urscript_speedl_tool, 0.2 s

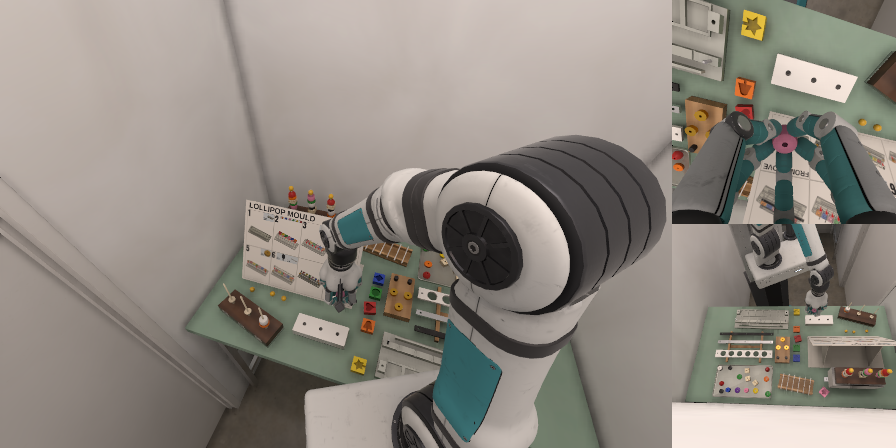R 14 677 389, 1 100 1, -56 0 83, 20, tips 0 -18 146, 18 -6 146, 11 15 146, -10 14 146, -16 -5 146. Base. Camera 878, 0 72 70, 100 0 0

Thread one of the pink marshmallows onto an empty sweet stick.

speedl(in_tool([0.197, 0.129, -0.016, 0.00, 0.02, -0.02]), a=5)
rq_move(247)
set_thumb([0.000, 0.000, 0.000])
set_index([0.000, 0.000, 0.000])
set_middle([0.000, 0.000, 0.000])
set_ring([0.000, 0.000, 0.000])
set_little([0.000, 0.000, 0.000])
set_base([0.000, 0.000, 0.00])
